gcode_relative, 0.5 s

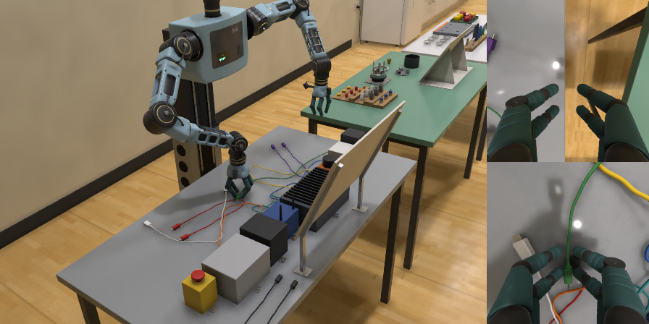R 302 -211 17, 0 0 -100, 92 38 0, 14, tips 19 -16 131, 19 15 130, -19 15 130, -19 -14 130. L 299 418 121, 0 0 -100, -1 100 0, 25, tips 19 21 131, 19 -21 131, -19 -21 131, -19 21 131. Base. Camera 1326 -1433 1051, -55 68 -49, 79 61 -6

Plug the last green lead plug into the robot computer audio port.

T1 G91 G1 X0.3 Y0.4 Z-0.6 A0.0 B0.0 C0.0 S0.2
T1 M100 (thumb) 0.0 7.2 0.6
T1 M100 (index) 0.0 -6.6 -0.1
T1 M100 (middle) 0.0 0.1 0.3
T1 M100 (ring) 0.0 -0.6 0.7
